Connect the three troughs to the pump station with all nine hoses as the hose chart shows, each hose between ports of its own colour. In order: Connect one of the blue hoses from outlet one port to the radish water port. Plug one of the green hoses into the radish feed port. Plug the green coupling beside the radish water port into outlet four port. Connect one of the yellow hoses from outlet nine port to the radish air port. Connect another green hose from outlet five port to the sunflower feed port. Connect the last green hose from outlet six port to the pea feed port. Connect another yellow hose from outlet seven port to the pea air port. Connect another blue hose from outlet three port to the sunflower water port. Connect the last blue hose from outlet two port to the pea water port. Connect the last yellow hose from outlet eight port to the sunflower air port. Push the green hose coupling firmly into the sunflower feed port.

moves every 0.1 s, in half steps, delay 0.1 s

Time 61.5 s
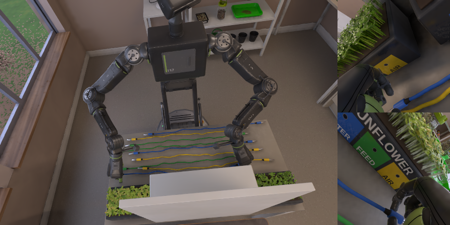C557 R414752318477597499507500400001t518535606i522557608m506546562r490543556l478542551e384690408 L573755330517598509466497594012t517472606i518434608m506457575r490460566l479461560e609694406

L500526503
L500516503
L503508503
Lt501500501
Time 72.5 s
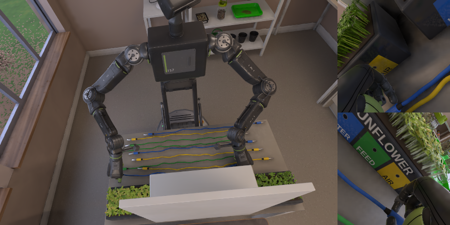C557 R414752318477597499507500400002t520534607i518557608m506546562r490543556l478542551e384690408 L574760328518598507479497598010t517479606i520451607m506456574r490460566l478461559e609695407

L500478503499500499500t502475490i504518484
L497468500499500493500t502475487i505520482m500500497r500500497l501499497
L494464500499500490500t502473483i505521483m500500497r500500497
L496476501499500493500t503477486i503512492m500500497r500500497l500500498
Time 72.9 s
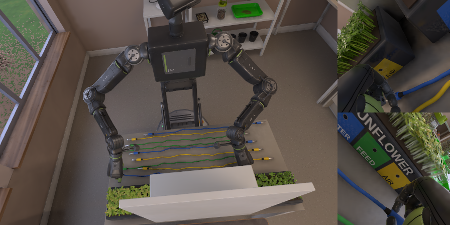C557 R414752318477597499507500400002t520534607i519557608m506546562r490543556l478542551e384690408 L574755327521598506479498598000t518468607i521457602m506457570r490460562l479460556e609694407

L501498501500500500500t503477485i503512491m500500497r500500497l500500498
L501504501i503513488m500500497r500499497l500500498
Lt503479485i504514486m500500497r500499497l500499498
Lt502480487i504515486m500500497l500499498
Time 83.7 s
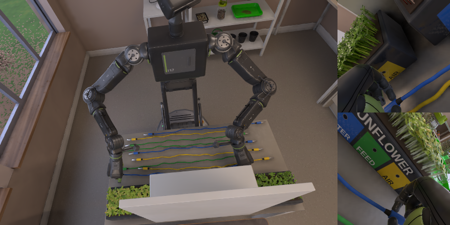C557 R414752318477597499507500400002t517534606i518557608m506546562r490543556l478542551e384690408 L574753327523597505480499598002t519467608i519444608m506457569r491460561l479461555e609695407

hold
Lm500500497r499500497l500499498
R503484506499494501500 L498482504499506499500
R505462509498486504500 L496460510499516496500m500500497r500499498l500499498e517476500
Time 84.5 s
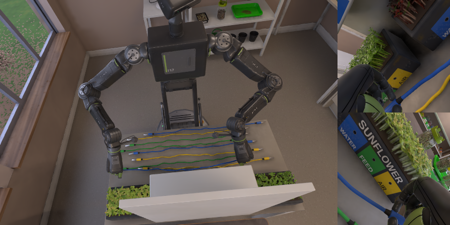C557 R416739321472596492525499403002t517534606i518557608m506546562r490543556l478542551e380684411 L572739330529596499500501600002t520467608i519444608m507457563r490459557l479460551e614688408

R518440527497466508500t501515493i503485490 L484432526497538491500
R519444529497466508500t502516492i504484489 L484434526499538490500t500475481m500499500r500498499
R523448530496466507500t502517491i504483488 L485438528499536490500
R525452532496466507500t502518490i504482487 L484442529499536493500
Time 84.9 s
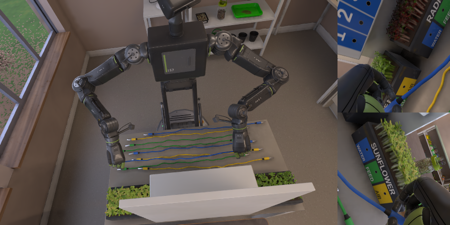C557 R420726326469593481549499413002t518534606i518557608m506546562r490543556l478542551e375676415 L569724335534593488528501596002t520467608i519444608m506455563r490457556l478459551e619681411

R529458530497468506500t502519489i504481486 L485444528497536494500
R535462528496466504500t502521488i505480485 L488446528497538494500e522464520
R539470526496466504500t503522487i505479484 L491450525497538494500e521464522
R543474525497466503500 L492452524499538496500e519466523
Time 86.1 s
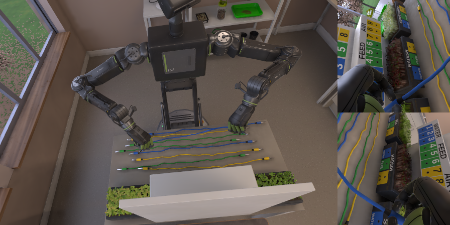C557 R456715339492589454596494473001t518535607i519557608m506546562r490543556l478542551e376674413 L564695347519589458591500542002t520467608i519444608m506455563r490457556l478459550e631663426

R605522494500474494500e554544435 L490482490503530500500
R605524491503478494500 L486488485503524500500
R605526489503480494500t503523485 L485494484504520502500
R604528487503484494500 L484498480504516502500
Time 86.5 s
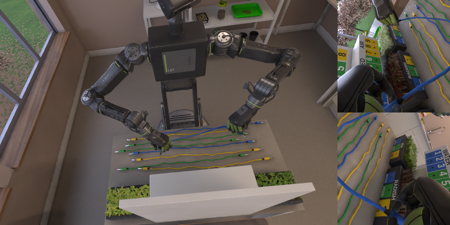C557 R479720337504590456599491491001t518535607i519557608m506546562r490543556l478542551e387684399 L562692344510590457597500522002t520467608i519444608m506455563r490457556l478459550e630663423

R601532484503486494500 L484500477504514502500
R599534483504486496500 L484504474506514500500
R598538481506486497500 L484508471507514502500
R595544481506484497500 L484514468510514502500t500475480
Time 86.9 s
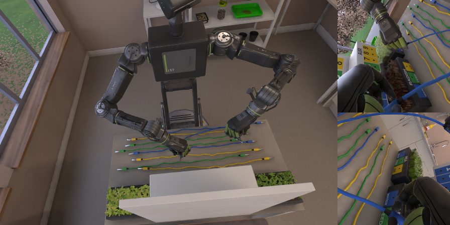C557 R502728333512591460599488502001t518535607i519557608m506546562r490543556l478542551e404693387 L558694338505591460599500511002t520467608i519444608m506455563r490457556l478459550e626665415

R588554480509484497500 L485522461514512500500
R581564478511484497500 L486532456517510500500
R574570476511486497500 L486540456517508500500e458512447
R566572476510488499500 L490546460514506500500e460508452
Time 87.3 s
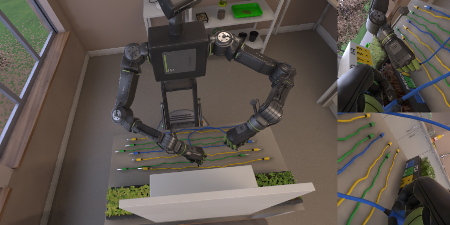C557 R522741328517594469598487513001t518535607i519557608m506546562r490543556l478542551e425697380 L555700329500595470600500503002t519467608i519444608m506455563r490457556l478459550e619668404

R553562483507492499500 L494544467511504500500
R537546490 L496538479
R520526495500500500500 L497524491
hold
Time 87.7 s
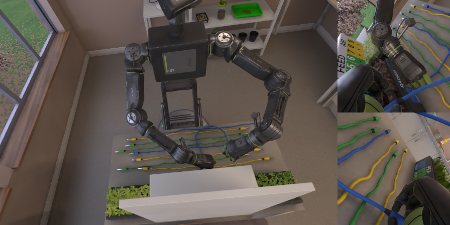C557 R533754325519595474597486517001t518535607i519557608m506546562r490543556l478542551e443701378 L555710322499597477600501500002t519467608i519444608m506455563r490457556l478459550e612670397

R499500501 L497498503
hold
hold
hold
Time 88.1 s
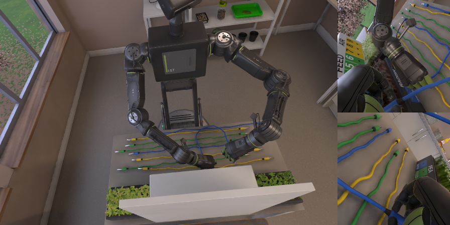C557 R533754324518595474597486517001t518535607i519557608m506546562r490543556l478542551e445701378 L554710322500597476600501500002t519467608i519444608m506455563r490457556l478459550e612671397

hold
R496496501 L497496503
R494496500
hold
L496498501
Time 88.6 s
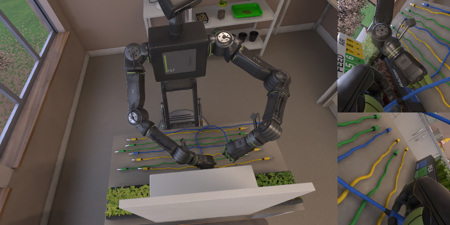C557 R533754324518595474597486517001t518535607i519557608m506546562r490543556l478542551e444701378 L554710322500597476600501500002t519467608i519444608m506455563r490457556l478459550e612671397

hold
hold
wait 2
R501500499 L499500499
R503502494 L497502494
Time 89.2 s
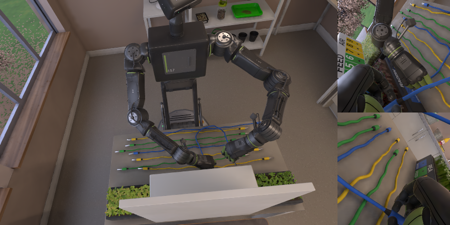C557 R533754324518595474597486517001t518535607i519557608m506546562r490543556l478542551e444701378 L554710322500597476600501500002t519467608i519444608m506455563r490457556l478459550e612671397

R503502492 L497504491
R503502492 L497504491
R500500489 L497500489
R500496486 L499496487
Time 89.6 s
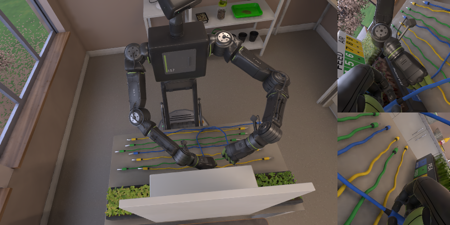C557 R534755322518595474597486517001t518535607i519557608m506546562r490543556l478542551e447700378 L554712320499597477600501500002t519467608i519444608m506455563r490457556l478459550e610671395

R499494487 L499494487
R499496490 L499494490
R499496490 L497494491t500475479i504522484
R499494490497500500500 L497494491
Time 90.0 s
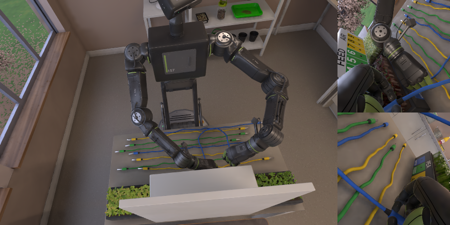C557 R534755319518595474597486517001t518535607i519557608m506546562r490543556l478542551e450699377 L555711317499597477600501500002t519467608i519444608m506455563r490457556l478459550e608671393

R497488497487506498500 L499490496486498500500
R496482504477512497500 L499484501472496499500
R494478506472514496500 L498480504468494498500i504523482
R496476501470514495500e462504506 L499480501465494498500
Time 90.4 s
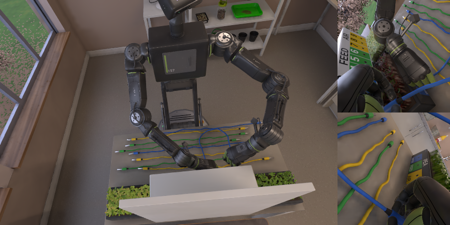C557 R534753317518592466598486514001t518535607i519557608m506546562r490543556l478542551e447700378 L555710316500595467600500502002t519466608i519443610m506455563r490457556l478459550e611672396

R497482497470514495500 L497486497465494498500
R499490493470514495500i505477481 L497494494469496499500
R497494491 L497496491480498499500t502477481i505524480
R497494489493504498500 L497494489
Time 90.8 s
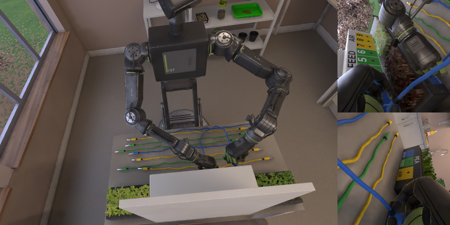C557 R534750316516582446599486507002t518535607i519558609m506546562r490543556l478542551e440703380 L555708314503584446600500506001t518465607i519443610m506455563r490457556l478459550e616673403

R498494486 L498494486497500500500
R496496484 L499496487
L499496490
hold
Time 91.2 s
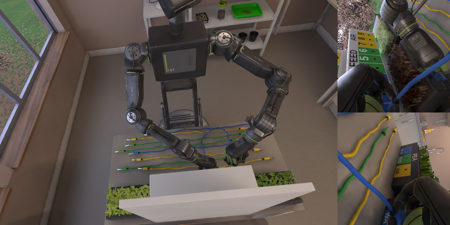C557 R534750314516581443599485506002t518535607i519558608m506546562r490543556l478542551e441703380 L555707313503582443600500506001t518465607i519443610m506455563r490457556l478459550e616674402

hold
hold
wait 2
R496496501t501513494i502487492 L499498501t501487492i503514491
R497496508t500501500i500499500 L498498507t500499500i500501500
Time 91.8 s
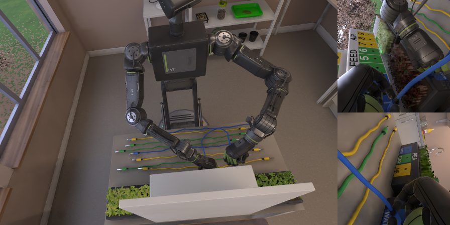C557 R534750314516580443599485506001t518535607i519557608m506546562r490543556l478542551e441703380 L555707312503582443600500506001t518465607i519442610m506455563r490457556l478459550e615674402

R497498523492500500500t500498500i499502500 Lt500502500i500498500
R496500534483500500500t500496500i499504499 Lt500504500i500496500
R498500527487500498500t500493500i499507498m500499503r500499502l500499501 L497504506t500509499i499489498m500501503r500501502l500501501
Rt500496500i499506499m500498507r500497503l501498504 L498508507t499512500i499488498m500501507r500504504l500501503
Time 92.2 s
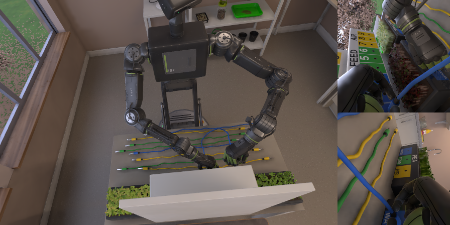C557 R534750317516577438599485507005t518533607i519560608m506546562r490543556l478542551e439706383 L555707312503582442600500506005t517468607i518440610m506455563r490457556l478459550e616674403

R500500503i499503500m500498507r500499505l500499503 L500504508t500506500i499493498m500502507r500501505l501502506
R500500503m500499507r500499503l501498505 L501498513t500501500m500500506r500501503l500500504
Rm500500505r500500502l500500503 L500494517490500498500t500498500i500501500m500500504r500499504l500500502
Rm500500504r500500502 L500496517482500498500m500500503r500499503l500500502
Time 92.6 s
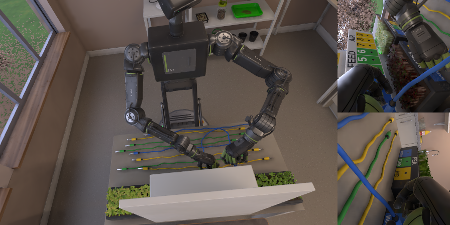C557 R534750318516575436599485507010t518529607i518565608m506543570r490541561l478540555e438708385 L555708314503582442600500506018t517477607i517430608m506457571r490459561l478460556e617674404

Rr500500502l500500502 L498496513r500499503
Rr500500502 L498498507m500500501r500500502
Rr500500502 Ll501500502
Rr500500502l501500501 Lr500501501
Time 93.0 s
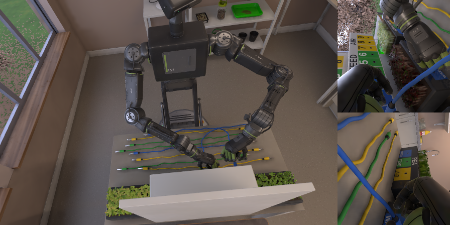C557 R534750319516575436599485507010t518529607i518565608m506543574r490541563l478540558e438708385 L556708316504577436600500506017t517475607i517431608m506457574r490458564l478460557e619675408

Rt499505499i500495500r500499503l501499501 Lt501495500i501505500r500501502
Lr500501501
R499496501t500504500i501495500r500500501 L497496503497500500500i501505500
Ri500495500 Li500505500
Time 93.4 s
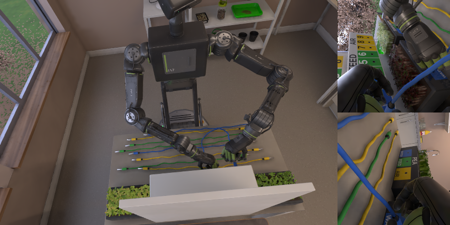C557 R534750318516575436599485507005t517532606i518562608m506543574r490540566l479539559e438708385 L556708316504577436600500506011t517472607i518435608m506457574r490459566l479460559e619675408

Rt500501500i500495500 Lt500499500i500505500
Rt500502500i501495500 Lt500498500i501505500
Rt500503500i501495500 Lt500497500i501505500
Rt500503500i501495500 Lt500496500i501505500
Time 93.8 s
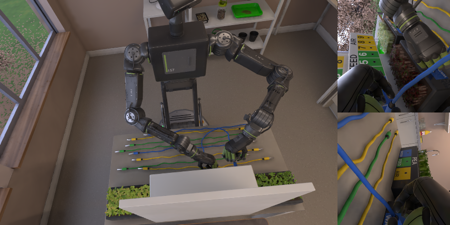C557 R534750318516575436599485507000t517534606i519556608m506543574r490540566l479539559e438708384 L555708316504576435600500506006t518470607i518440608m506457574r490460566l479460559e620675408

Rt500499499i500499499 Lt500496500i500505500
Rt501509495i502490494m500500499r500500498l500500499 Lt500496499i500501499
Rt503519488i504482487m500500497r500500497l501500497 Lt500497499
Rt503524484i503478482r500500497 Lt500497499
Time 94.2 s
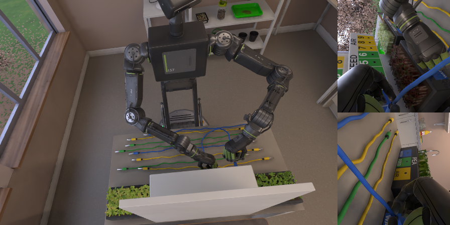C557 R534750318516575436599485507000t518535606i521554608m506543574r490540566l479539559e438708384 L555708316504576435600500506000t518465607i519444609m506457574r490460566l479460559e620675408

Rt503524484m500500497r500500497l501501497 Lt500497500
Ri504478482m500500497r500500497 Lt500497500
R499494499t503520487i504481486m500500497r500500497l500500498 Lt500496500
R497494494t502516490i503484489m500500497r500500497l500500498 L497498500t500496500i500501500
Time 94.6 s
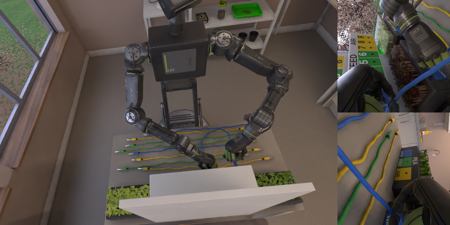C557 R534750318516576437599485507000t518537606i519553608m506543569r490540561l479540555e438708385 L556708316504576435600500506000t518462607i519443608m506457574r490460566l479460559e620675408

R496494487t501512493i502487492m500500497l500500498 Lt500497498i500505498
R495494480t502515491i503485490m500500497r500501497l500501498 L497498494t501491494i502511494m500500497r500500497l500500498
R495494474t502517490i503483489m500500497l500501498 L499498487t502485490i503516490e495494489
R494494470t503520488i504481487 L502496482t502483489i504517489m500500497r500500497l501500497
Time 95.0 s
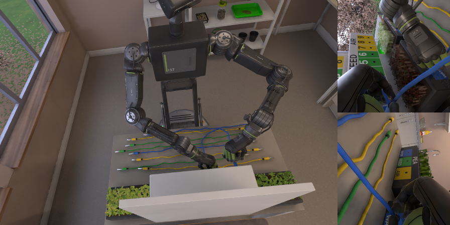C557 R534751317516576437599485507000t518537605i520553607m506543565r490540558l479540553e439707384 L555708316504576436600500506000t518462607i519443608m507456572r490460564l479460558e619675408

R494494464t503522487i504480485m500501498r500501499l500501499 L502496476t502482488i503518488m500500497r500500497
R494494464t503524485i505478483 L502494470t502480486i504520486m500500497r500500497l501499498
R494492467m500501499r500501499l500501499 L502494465t503478485i505521485m500500497r500500497l500500498
R494492473r499501499 L502494468m500500497r500500497l500500498
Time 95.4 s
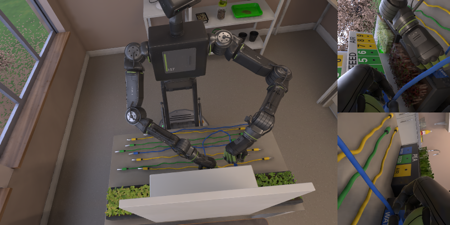C557 R534751315516576437599485508000t518537605i519553607m506544563r490541557l478541551e441704381 L556708314504577436600500506000t519460605i519444607m507456568r490460561l479460555e618675406

R494492473497502500500t503523485m500501500r499502499 L502492470m500500497l500500498
Lm500500497r500499498l500499498
L502492473r500499498l500499498
Lm500499498
Lr499499499l500499499
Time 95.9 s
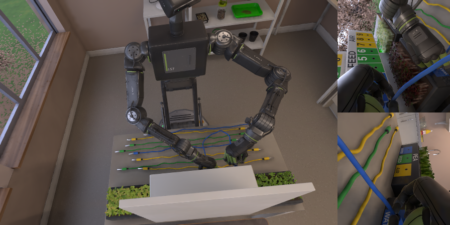C557 R534751314516576437599485507000t518537604i519553607m506545563r490543556l478542551e441704381 L556709313504577436600500505000t519460604i519444606m507456564r490459557l479459552e617675404

R494492476t503523486i505478484 L502492476
R496494490t502516491i503485490m500499502r500499502l500499501 L502494490t501486492i503515491m500500502r500500501l500500501
R497496506t500502499i500500498m500498507r500497506l501498506 L498496504t499500501i500501499m500501507r500501504l501503503
R497494517t499492503i498512501m500500508r500498506 L497490514500498500500t499511503i499491501m500501509r500501508l501502507
R495488524t500490502i498513501m500500507l501499506 L497480520t499513503i498489501m500500508
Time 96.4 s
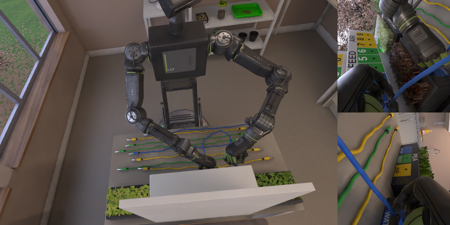C557 R534751315516575436599485507000t518537605i519554607m506544566r490542558l478541553e440706382 L556708313504576435600500506000t518461605i519444607m507456566r490459558l478460553e618675405

R492476535t500490502i498511501m500500505r500500502l500499504 L496464528t499512503i498490501r500500504l500500504
R483464541t500496500i499504500r500500502 L498448538t500504500i500496501r500500502
R462456539506506503500r500500502 L506444544504494502500t500500499i500500501l500500501
R440452530511512506500i500499500r500500502 L516448546510486502500i500501500r500500501
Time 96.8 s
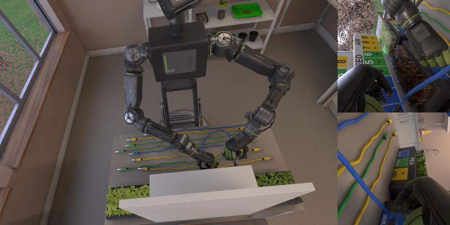C557 R533746320516575436599485507013t517527607i517567608m506544574r490541563l478539559e435708385 L556702317504576436600500506014t517474608i517433608m507456574r490460565l479461559e621672408

R423452521517518509500t500501500r500500502 L526454547516482502500
R410454516519522512500 L531460547518478505500
R406456517520524509500 L533470549518476505500
R403464520520526506500 L533480549518474505500
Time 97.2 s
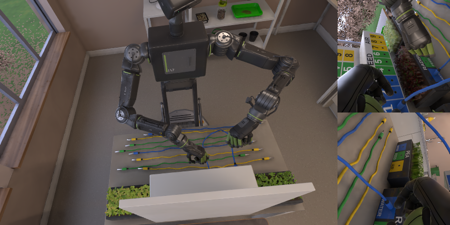C557 R517737326504582443599491493012t517528607i517567608m506544574r490541565l478539559e424706387 L561692328510583444598501519013t517473607i517434608m507456574r490460566l479461559e626666415

R400472526518528505500 L533490546514472506500
R400476529516530502500 L531500545513472507500
R399480530516530499500 L531508542513472507500
R399484530514530498500 L530512540511470506500
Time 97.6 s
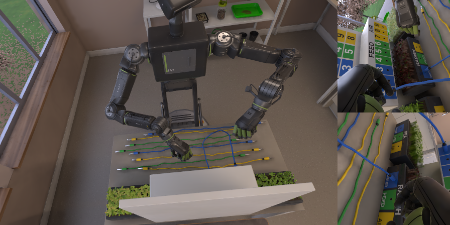C557 R495731331491589455596496473012t517528607i517567608m506544574r490541566l478539559e410703392 L569691339516589457592503539013t517472607i517434608m507456574r490460566l479461559e630663424

R397486531513530496500 L529518539511470506500
R399488533511530495500e427468550 L529520539511470506500
R399490536511532495500 L530522538510470507500
R399492536511532495500 L530524538508468509500
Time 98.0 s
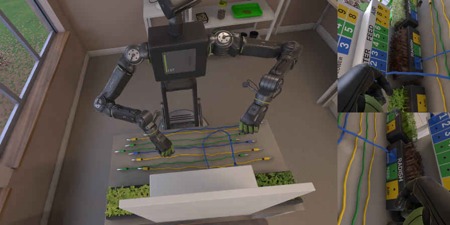C557 R473728338485593466588496452012t517528607i517567608m506544574r490541566l478539559e394698402 L576695347519593469581503559013t517472607i517434608m507456574r490460566l479461559e633661434

R400494534510532493500 L530528538510468507500
R403494534510532493500 L529532536510468507500
R406496534509534495500 L526536536507466507500
R411498534509534495500 L525540535507466507500
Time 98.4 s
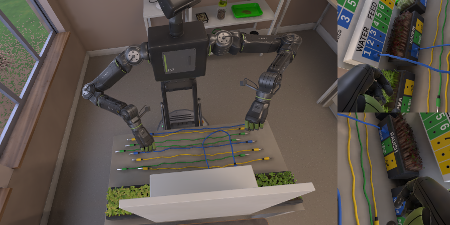C557 R451727346483596477573497432012t517528607i517567608m506544574r490541566l478539559e380688416 L583701356520596480564503577013t517472607i517434608m507456574r490460566l479461559e635658443

R420502532509534495500 L523542533507468507500
R429506529507536496500 L519546532507468504500
R440510527504536496500 L515552527504466504500
R451514524503536497500 L512558524503466503500
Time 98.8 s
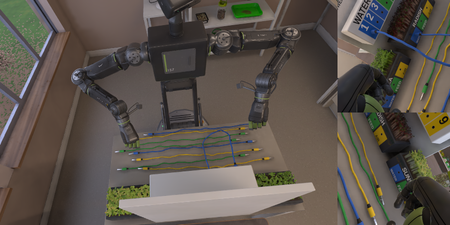C557 R434728353483598488553499415012t517528607i517567608m506544574r490541566l478539559e371673428 L588711363518598490543501590013t517472607i517434608m507456574r490460566l479461559e635656450

R465518522501536499500 L505562523501468501500
R478524518500536500500 L499568520500470500500
R485530519500534500500 L498574518500470500500
R490536521499532499500 L498576521500472500500
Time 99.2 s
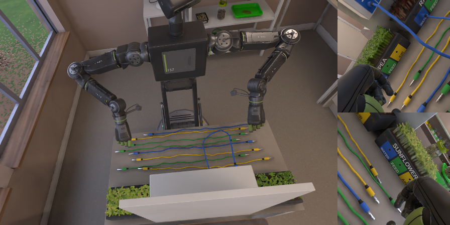C557 R426732358482598494528499404012t517528607i517567608m506544574r490541566l478539559e369668431 L589725368518598496520501598013t517472607i517434608m507456574r490460566l479461559e635658449

R491538522500526500500 L498570521500476500500
R494538522500520500500 L498562521499482499500
R494534520500512500500 L498548518499490499500
R497528517 L500534517500496500500
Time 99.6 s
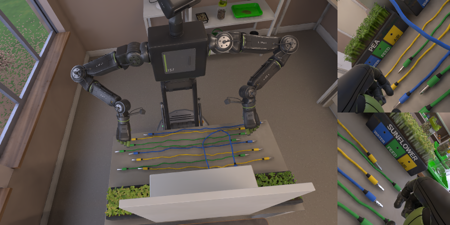C557 R424740362482598497508499400012t517528607i517567608m506544574r490541566l478539559e370673433 L588741373519598499502500600013t517472607i517434608m507456574r490460566l479461559e634665445

R498516510 L500518511
hold
hold
hold
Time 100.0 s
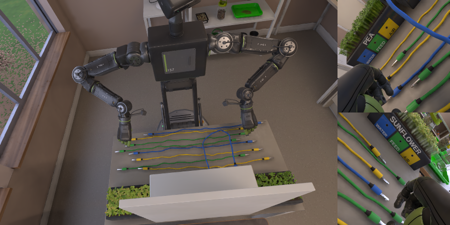C557 R423744365482598498506499400012t517528607i517567608m506544574r490541566l478539559e370675433 L588746375519598499501500600013t517472607i517434608m507456574r490460566l479461559e634667445

hold
L500498500
L501498499
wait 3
R501504501500492500500 L499504501500488500500
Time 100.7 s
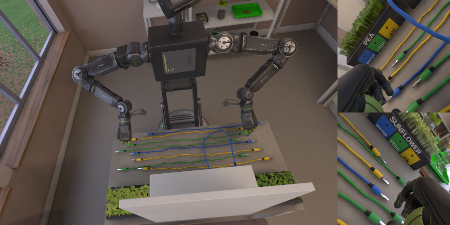C557 R423744365482598498506499400012t517528607i517567608m506544574r490541566l478539559e370675433 L588746375519598500501500600013t517472607i517434608m507456574r490460566l479461559e634667445

R501510501501480501500 L499508501499478501500e493516479
R500514500501474501500 L496512501497472500500
R500514500500470500500 L497512500499470499500
R500516500500468500500 L497514503500468500500
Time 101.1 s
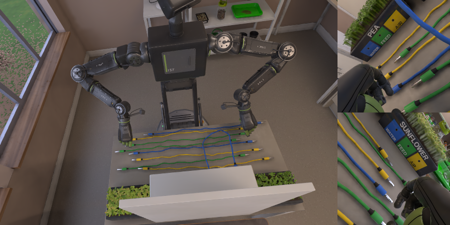C557 R423747364482598496521500402012t517528607i517567608m506544574r490541566l478539559e369673434 L588748375518598502484501599013t517472607i517434608m507456574r490460566l479461559e633670441

R501518501503468500500 L497514503500466500500
R501518501503468500500 L496516501500466500500
R500518500501470501500 L496516501500468500500
R500522500501472501500 L497520503499470499500
